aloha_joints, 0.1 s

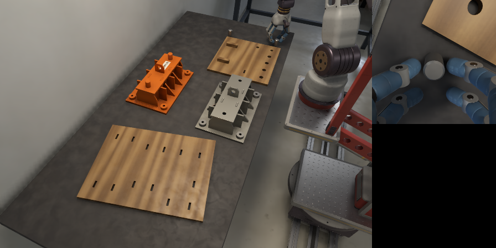R joints 54 24 124 0 32 -85, 554 -360 32, 0 0 -100, 86 51 0, 27, tips 19 -21 147, 18 22 147, -18 22 147, -18 -21 147. Torso joints 380. Base. Camera 462 1039 840, 27 -60 -75, -91 -41 0
[0.945, 0.421, 2.157, 0.000, 0.562, -1.479, 0.21, 0.019, -0.021, 0.147, 0.018, 0.022, 0.147, -0.018, 0.022, 0.147, -0.018, -0.021, 0.147, 0.380, 0.000, 0.000, 0.000]

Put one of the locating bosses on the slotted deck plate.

[0.945, 0.422, 2.157, 0.000, 0.562, -1.479, 0.03, 0.019, -0.015, 0.147, 0.018, 0.014, 0.147, -0.018, 0.014, 0.147, -0.018, -0.016, 0.147, 0.380, 0.000, 0.000, 0.000]
